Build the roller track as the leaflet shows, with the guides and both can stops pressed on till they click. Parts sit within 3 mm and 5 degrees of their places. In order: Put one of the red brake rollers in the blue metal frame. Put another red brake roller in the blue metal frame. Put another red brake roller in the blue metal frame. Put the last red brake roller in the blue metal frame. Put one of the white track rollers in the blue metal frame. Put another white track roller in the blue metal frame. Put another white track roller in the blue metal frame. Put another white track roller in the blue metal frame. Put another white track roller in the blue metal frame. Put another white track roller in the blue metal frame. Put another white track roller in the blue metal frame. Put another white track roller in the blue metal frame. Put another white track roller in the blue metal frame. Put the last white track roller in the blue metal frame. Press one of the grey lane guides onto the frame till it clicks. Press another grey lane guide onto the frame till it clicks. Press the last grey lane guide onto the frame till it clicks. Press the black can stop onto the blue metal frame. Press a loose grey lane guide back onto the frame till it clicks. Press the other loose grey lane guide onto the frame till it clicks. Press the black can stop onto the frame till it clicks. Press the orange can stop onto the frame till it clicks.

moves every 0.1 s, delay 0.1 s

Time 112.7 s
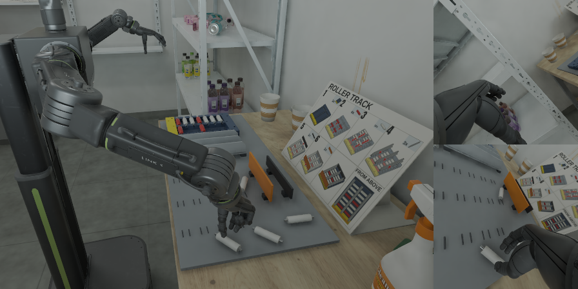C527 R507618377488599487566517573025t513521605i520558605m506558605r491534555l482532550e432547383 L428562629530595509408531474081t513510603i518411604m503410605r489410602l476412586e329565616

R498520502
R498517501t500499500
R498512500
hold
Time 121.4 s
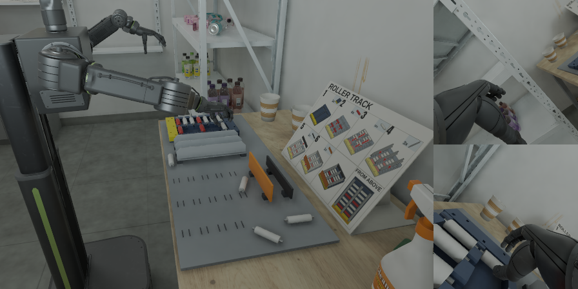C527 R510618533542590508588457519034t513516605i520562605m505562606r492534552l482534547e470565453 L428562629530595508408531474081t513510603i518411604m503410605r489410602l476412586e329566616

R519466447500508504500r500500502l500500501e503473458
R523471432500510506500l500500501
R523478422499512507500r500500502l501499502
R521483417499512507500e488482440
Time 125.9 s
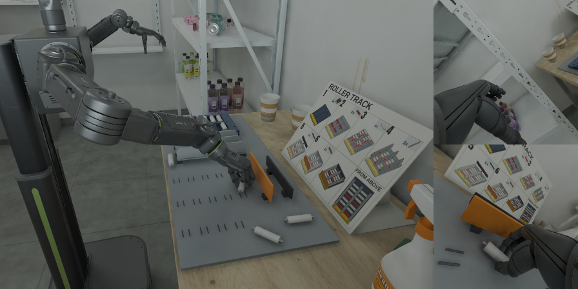C527 R520626433517598495595482474016t512523605i520551605m506551606r492534555l482532550e443555391 L428562629530595509408531474081t513510603i518411604m503410605r489410602l476412586e329565616

Rt501507498i499498499m500496499
Rt501512497i499496498m500494498r500500498l500501498
Rt501516496i498494498m499493498l501500498
Ri499494498r500500497l501500498
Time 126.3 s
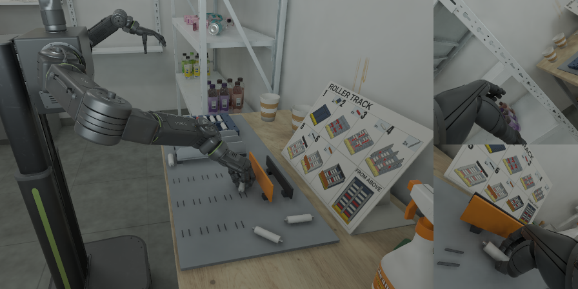C527 R520626433517598496595482474014t512524605i520550606m506551605r492534555l482533549e443555391 L428562629530595509408531474081t513510603i518411604m503410605r489410602l476412586e329565616

Rt501514496l501500498
Rm500493497r500500498
Rr500500498l500500498
hold
Rr500500498l500500498
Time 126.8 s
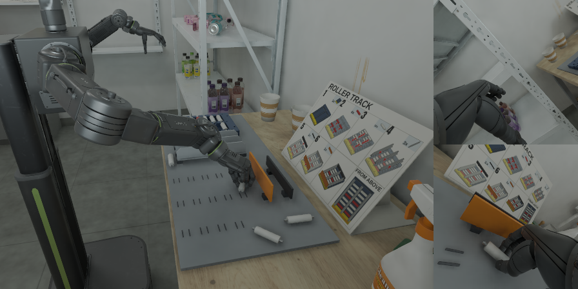C527 R520626433517598495595482474013t512525605i520551606m505551605r492534551l483533546e443555391 L428562629530595509408531474081t513510603i518411604m503410605r489410602l476412586e329565616

hold
Rr500500498l500501498
hold
R499499499
R499492499t501513496r499501499l500501499e500493499
R499481502500499500500
R496468513501498501500
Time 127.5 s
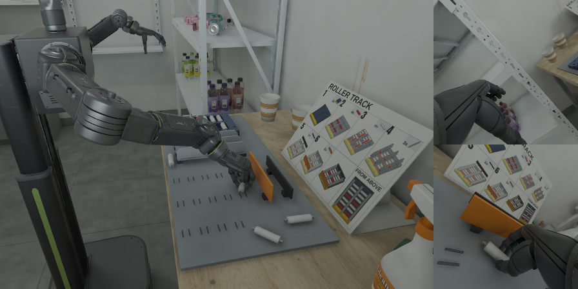C527 R520626433517598495595482474013t512525605i520551606m506551605r492534548l482534543e443555391 L428562629530595509408531474081t513510603i518411604m503410605r489410602l476412586e329565616

R492460528502495503500
R488458547504492505500r500501499
R484462562505489507500
R481470573506488509500
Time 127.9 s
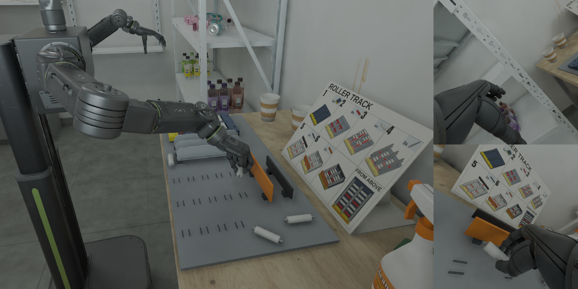C527 R518615441515599498596485478013t512525605i520551606m506551605r491535547l482535543e443551391 L428562629530595509408531474081t513510603i518411604m503410605r489410602l476412586e329565616

R479477579506487510500e531493530
R478483583506486510500e534493536
R478488584506486510500e535495541
R478492584505486510500e535498547
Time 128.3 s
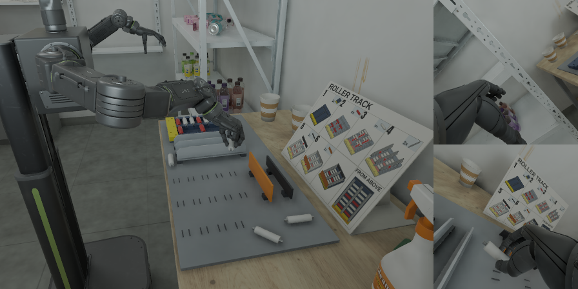C527 R512606465505600506599496491013t512525605i520551606m506551605r491535547l482535543e452549399 L428562629530595509408531474081t513510603i518411604m503410605r489410602l476412586e329565616

R478495585505486511500e534500552
R477499585505487511500e532500557
R477502585504487510500
R477507583504488510500
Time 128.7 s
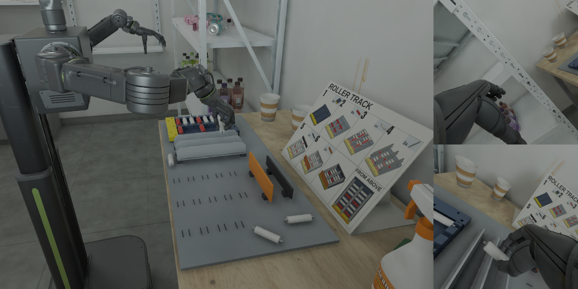C527 R505604493492599511600508506013t512525605i520551606m506551605r491535547l482535543e463548415 L428562629530595509408531474081t513510603i518411604m503410605r489410602l476412586e329566616

R478513580503488509500
R480520571503491508500
R484527558502493505500e508516553
R489528537502496503500
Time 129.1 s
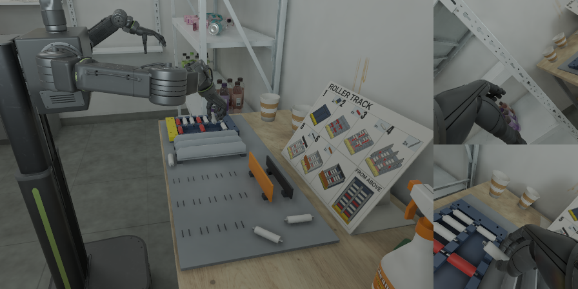C527 R499608520480597512596518519013t512525605i520551606m506551605r491535547l482535543e470552435 L428562629530595509408531474081t513510603i518411604m503410605r489410602l476412586e329566616

R494526519
R498517505
R499509500
hold
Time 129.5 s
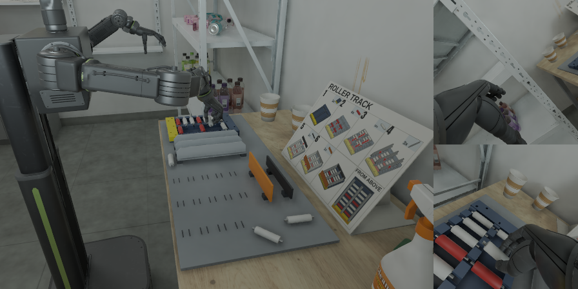C527 R496616529476596512595521523013t512525605i520551606m506551605r491535547l482535543e471556444 L428562629530595509408531474081t513510603i518411604m503410605r489410602l476412586e329566616

hold
hold
hold
hold
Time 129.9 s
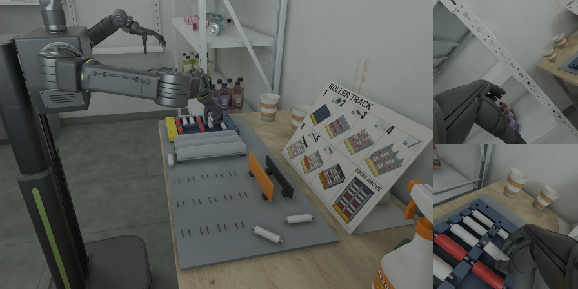C527 R496617530477596512595520523013t512525605i520551606m506551605r491535547l482535543e471557444 L428562629530595508408531474081t513510603i518411604m503410605r489410602l476412586e329566616

hold
hold
R500499498
R500499497
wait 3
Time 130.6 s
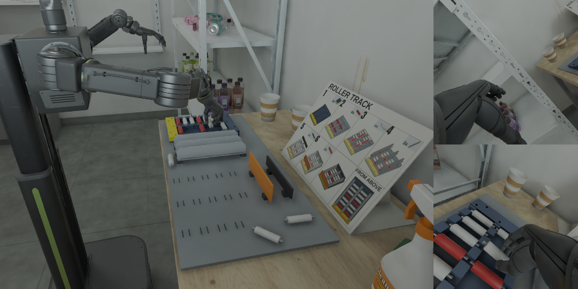C527 R496617529477596512595520523013t512525605i520551606m506551605r491535547l482535543e471556444 L428562629530595508408531474081t513510603i518411604m503410605r489410602l476412586e329566616

hold
R499503499
R499507499499500500500
R499510499
R499509498
R499507497498500499500i499493497m499492496r500501500
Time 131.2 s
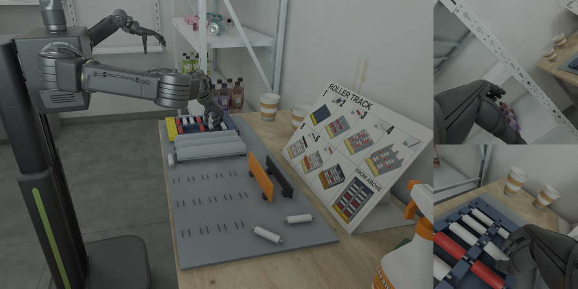C527 R496619529477597512595520523013t512525605i520551606m506551605r491535547l482535543e471557445 L428562629530595509408531474081t513510603i518411604m503410605r489410602l476412586e329566616

R500504495496500498500t500512496
R500504497492500498500
R500504499488500497500
R499505500488500497500e502492524
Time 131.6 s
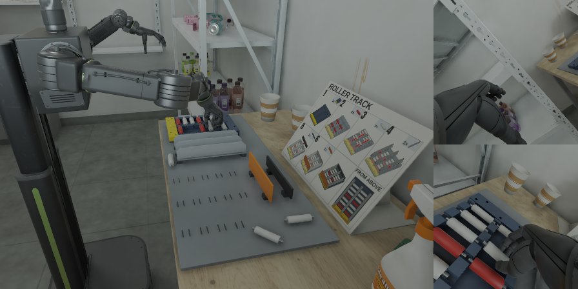C527 R496621528478597508595520522013t512524605i520550605m505550605r492536547l482535543e471558446 L428562629530595509408531474081t513510603i518411604m503410605r489410602l476412586e329566616

R499505500490500497500e501492520
R499503500493500498500e501492516
R499502499
hold
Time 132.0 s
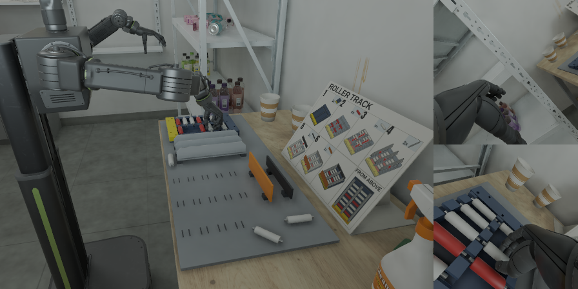C527 R496623529481598495596520520013t512524605i520550605m505550605r492536547l482535543e472555453 L428562629530595508408531474081t513510603i518411604m503410605r489410602l476412586e329566616

R500499498500500500500
hold
hold
Rt500507499i499497499m500497499
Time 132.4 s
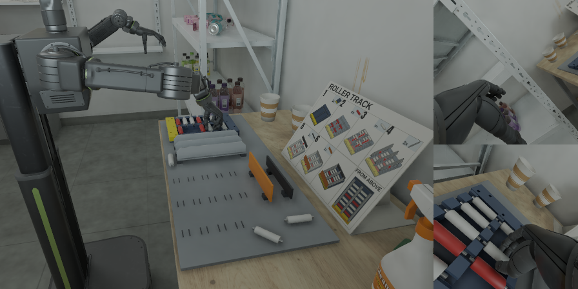C527 R496623529481598495596520519013t512524605i520550605m505550605r492536547l482535543e472555453 L428562629530595508408531474081t513510603i518411604m503410605r489410602l476412586e329566616

Rt500501500i500500501m500499500
Rt500499500i500501500m500501500
Rt500499500i500502500m500502500
R499499499t500498499i500502499m500502499
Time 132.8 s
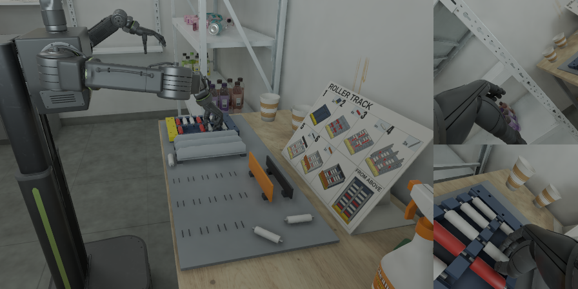C527 R496623528481598495596520519016t512522605i521551605m505551605r492536547l482535543e472555453 L428562629530595508408531474081t513510603i518411604m503410605r489410602l476412586e329566616

R499497499t500498500i500503500m500503500
R499490499i500504500m500504500r500499501l500500501e501489502
R500480495500499500500t500501500r500498503l501498502e502479498
R504471480500497499500i500502500m500503500r500499505l500499504e502472482
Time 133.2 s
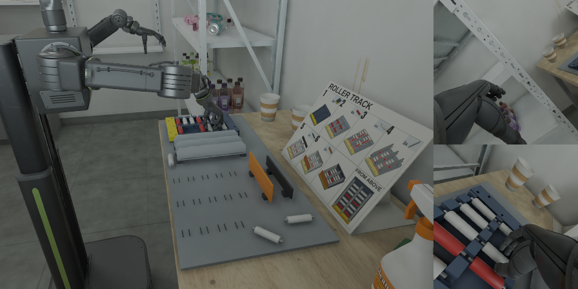C527 R496621528481598495596520520022t512520605i520555605m505555605r492535548l482534544e472552453 L428562629530595508408531474081t513510603i518411604m503410605r489410602l476412586e329566616

R508465462499494498500r500499503l500499503
R513467441499491497500r500500502
R516471426498488497500i499501500r500500502l500500502
R517477417498487496500l500500502e482486423
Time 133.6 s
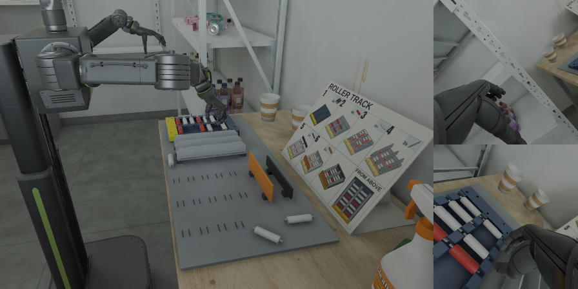C527 R500610513484598492595517528022t512522604i520556605m505557605r492534552l482533547e471544437 L428562629530595508408531474081t513510603i518411604m503410605r489410602l476412586e329566616

R518482414498486496500r500500502l500500502e475491423
R518486413498486496500r500500502e468496424
R519489413499485496500l501500501
R519491413499486496500
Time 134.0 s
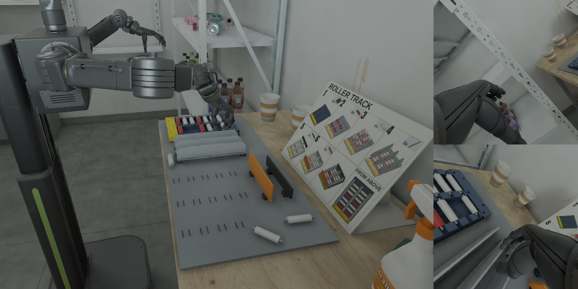C527 R506606489490599489591514540023t512522604i520557605m505557605r492534554l482533549e465542418 L428562629530595508408531474081t513510603i518411604m503410605r489410602l476412586e329566616

R518493412499486495500r500500501
R518495411499486495500l500500501
R519497411499486495500
R519499411499486495500e459503466
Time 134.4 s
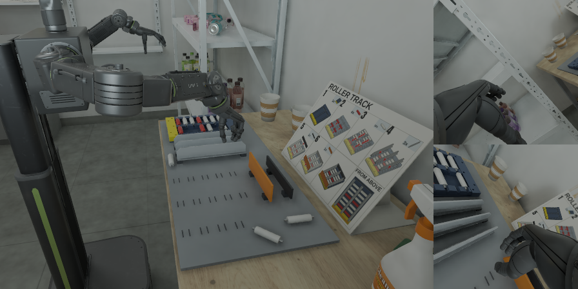C527 R513604457497599487582509556023t512522604i519557605m505557605r492534555l482533550e447544394 L428562629530595508408531474081t513510603i518411604m503410605r489410602l476412586e329566616

R520500411500486495500
R520502411500486495500
R520504411500487495500
R520506411500487494500
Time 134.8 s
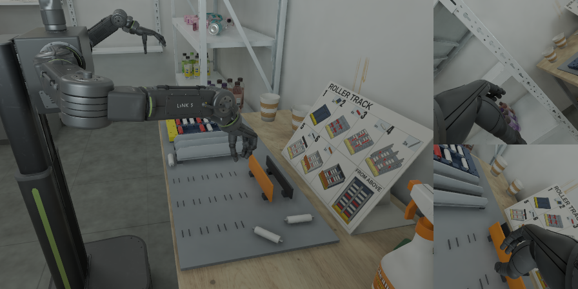C527 R519604432503599488574506567023t512522604i519557605m505557605r492534556l482533550e438545387 L428562629530595509408531474081t513510603i518411604m503410605r489410602l476412586e329565616

R520507412500487494500
R520511413500487495500
R519514415500488495500
R518519424500490495500
